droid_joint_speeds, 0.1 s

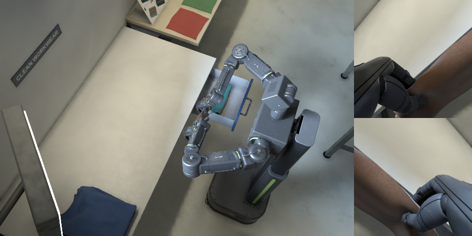R joints 90 36 -115 121 51 -70 98, 431 -92 902, -22 1 -98, 98 -1 -22, 6, tips 13 28 104, 17 48 105, 4 47 106, -11 42 103, -23 42 92. L joints 89 37 -113 121 51 -71 95, 433 87 904, -22 0 -98, -98 0 22, 7, tips 13 -27 105, 17 -47 106, 3 -47 105, -10 -41 103, -23 -41 91. Torso joints 759. Base. Camera 217 919 2641, 17 -46 -87, -92 -40 3

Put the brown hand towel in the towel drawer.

[0.00, 0.01, 0.00, 0.00, 0.00, 0.00, 0.00, 1.00, 0.000, 0.000, 0.000, 0.000, 0.000, 0.000, 0.000, 0.000, 0.000, 0.000, 0.000, 0.000, 0.000, 0.000, 0.000, 0.00, -0.01, 0.00, 0.00, 0.00, 0.00, 0.00, 1.00, 0.000, 0.000, 0.000, 0.000, 0.000, 0.000, 0.000, 0.000, 0.000, 0.000, 0.000, 0.000, 0.000, 0.000, 0.000, 0.000, 0.001, -0.004, 0.00]
